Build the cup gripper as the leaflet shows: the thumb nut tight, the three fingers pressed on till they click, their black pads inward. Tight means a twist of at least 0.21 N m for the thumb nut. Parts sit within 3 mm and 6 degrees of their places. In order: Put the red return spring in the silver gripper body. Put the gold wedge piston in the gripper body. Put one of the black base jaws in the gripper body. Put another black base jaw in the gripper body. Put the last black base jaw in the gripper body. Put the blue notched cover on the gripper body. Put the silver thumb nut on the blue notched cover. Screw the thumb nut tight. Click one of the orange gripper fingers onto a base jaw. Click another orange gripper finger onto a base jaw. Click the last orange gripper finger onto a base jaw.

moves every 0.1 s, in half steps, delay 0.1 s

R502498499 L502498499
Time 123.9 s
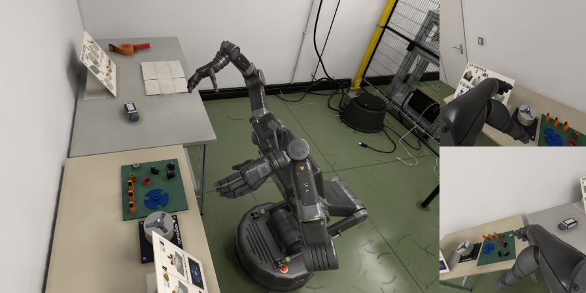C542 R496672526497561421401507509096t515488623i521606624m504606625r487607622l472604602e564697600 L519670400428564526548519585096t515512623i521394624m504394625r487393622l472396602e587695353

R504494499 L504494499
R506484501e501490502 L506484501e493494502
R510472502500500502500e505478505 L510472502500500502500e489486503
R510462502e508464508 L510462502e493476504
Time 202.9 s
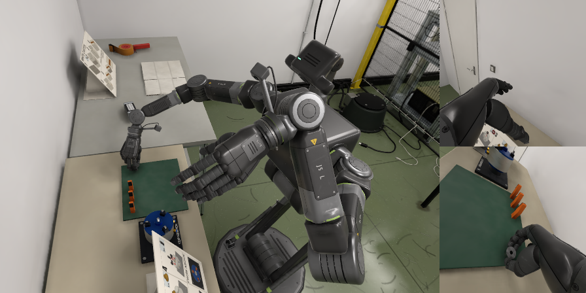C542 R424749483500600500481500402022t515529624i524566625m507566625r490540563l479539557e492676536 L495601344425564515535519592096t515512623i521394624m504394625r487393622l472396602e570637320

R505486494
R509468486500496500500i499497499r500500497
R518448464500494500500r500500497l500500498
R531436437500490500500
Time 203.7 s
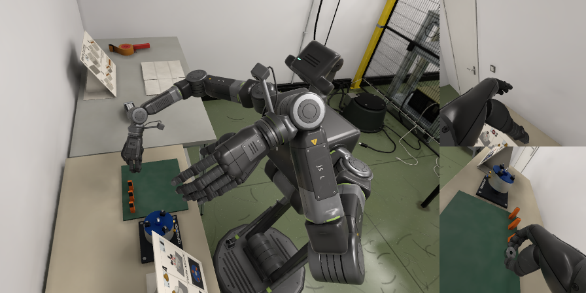C542 R432734465500600500489500401022t515528624i524566625m507566625r490541557l479539553e491670537 L496601344425564515535519592096t515512623i521394624m504394625r487393622l472396602e570637320

R551448391500490500500
R551452391500488500500
R551454391498490499500r500502499l500501499e471490450
R551456391498490499500e469486445
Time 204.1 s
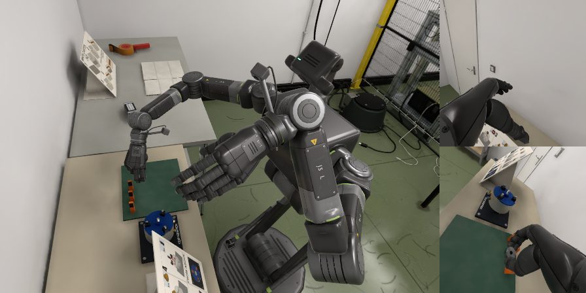C542 R441725444500600501496501400022t515528624i524566625m507566625r490541557l478540552e486669530 L495601344425564515535519592096t515512623i521394624m504394625r487393622l472396602e569637320

R552458389498490499500
R553462390500488500500
R553462390500490500500
R552466389499490502500
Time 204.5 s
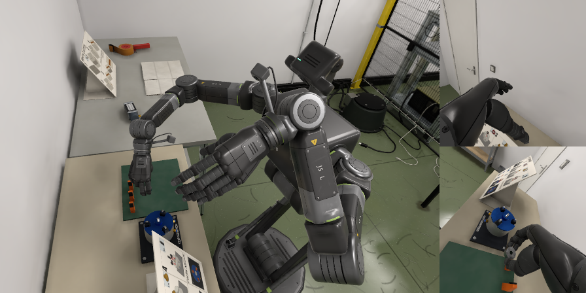C542 R451717423500600500503500400022t515528624i524566625m507566625r490543556l478541551e481667519 L496601344425564515535519592096t515512623i521394624m504394625r487393622l472396602e569637320

R552474389499488502500e478488413
R551484391500486500500
R545498408500488500500
R531516437500490500500
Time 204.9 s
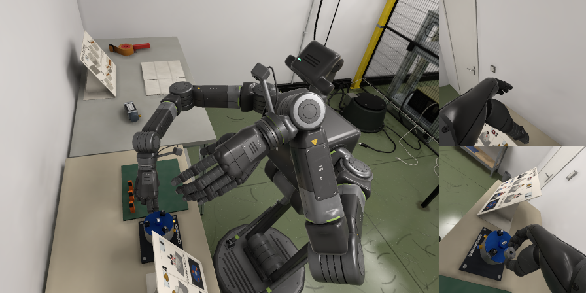C542 R460713401500600501511501401022t515528624i524566625m507566625r490543556l478541551e476665502 L496601344425564515535519592096t515512623i521394624m504394625r487393622l472396602e569637320

R518522469t500508498m499495498l500501500
R507514490
hold
Rt501509498i500496499m500495498
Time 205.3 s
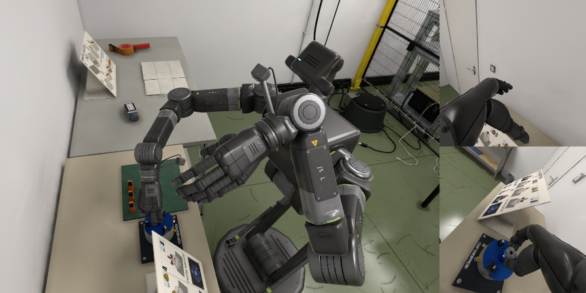C542 R463717395500600501514501401022t515528624i523566625m506565625r490543556l478542551e476667494 L496601344425564516535519592096t515512623i521394624m504394625r487393622l472396602e569637320

hold
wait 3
R501498503
hold
R501498503
